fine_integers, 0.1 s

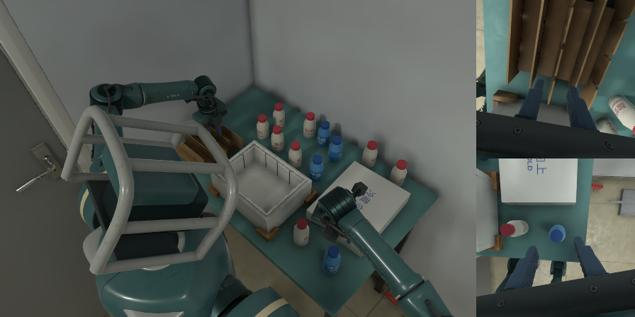R 408 -134 993, 25 7 -97, 27 -96 0, 52. L 469 441 899, 0 0 -100, 100 1 0, 34. Base. Camera -46 -377 1883, 39 52 -76, 73 -68 -9
40793,-13408,99294,-30532,-4254,-4069,5246,46884,44144,89875,-22154,-22269,4,3416,0,0,0

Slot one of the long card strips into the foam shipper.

40787,-13401,99295,-30529,-4252,-4068,5246,46789,46938,88376,-22140,-22277,7,2294,-14,18,1
